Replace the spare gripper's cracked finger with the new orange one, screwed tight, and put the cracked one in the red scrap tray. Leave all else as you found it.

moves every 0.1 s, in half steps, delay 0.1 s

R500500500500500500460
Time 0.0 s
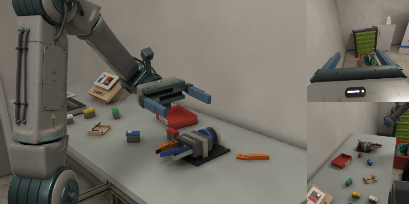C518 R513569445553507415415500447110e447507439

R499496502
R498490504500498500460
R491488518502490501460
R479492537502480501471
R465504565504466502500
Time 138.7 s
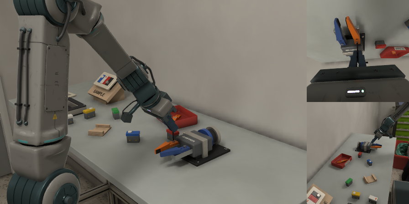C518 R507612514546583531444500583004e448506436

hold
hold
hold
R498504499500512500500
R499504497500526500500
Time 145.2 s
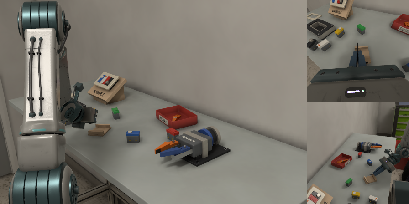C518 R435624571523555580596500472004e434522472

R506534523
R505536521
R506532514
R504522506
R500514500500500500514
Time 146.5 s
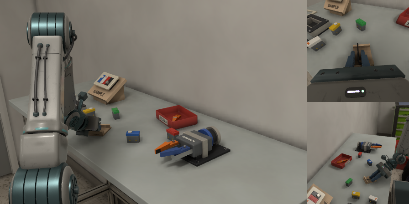C518 R437633576524555580596500471018e435528481

R499468497500500500538
R501456489
R501438476500500500540
R501424458
R500420446500500500525
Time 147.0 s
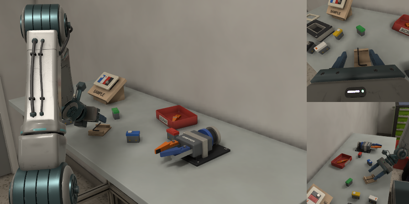C518 R437623574524555580596500471085e434522473

R501420440
R500424442
R503442454
R502462470
R500482487
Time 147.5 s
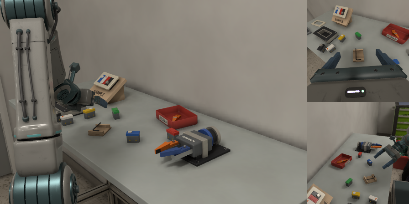C518 R437604561524555580596501471110e434510451

hold
hold
R502500501
hold
hold
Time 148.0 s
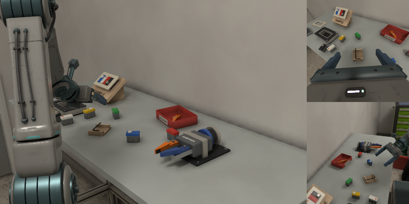C518 R437601559524555580596500471110e434509448

hold
hold
hold
hold
hold
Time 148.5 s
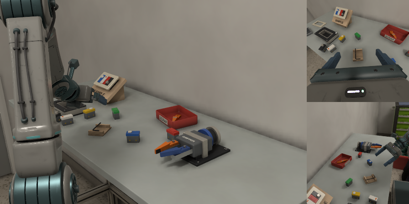C518 R437601559524555580596500471110e434509448

done
